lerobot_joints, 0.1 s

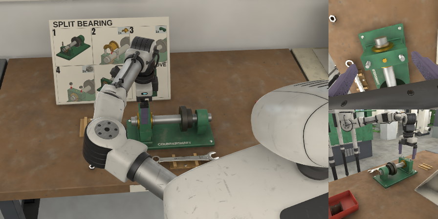R joints -42 100 92 81 -100 -89 -113, 829 6 1012, 0 0 -100, 96 -29 0, 110. Torso joints 689. Camera -80 343 1908, 67 -30 -68, -39 -92 3
{"j1.pos": -41.5, "j2.pos": 100.4, "j3.pos": 92.2, "j4.pos": 81.3, "j5.pos": -100.5, "j6.pos": -89.4, "j7.pos": -112.7, "grip.pos": 100, "t1.pos": 688.8}

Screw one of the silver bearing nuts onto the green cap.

{"j1.pos": -43.8, "j2.pos": 101.3, "j3.pos": 91.2, "j4.pos": 82.1, "j5.pos": -101.3, "j6.pos": -90.4, "j7.pos": -112.0, "grip.pos": 92, "t1.pos": 687.3}
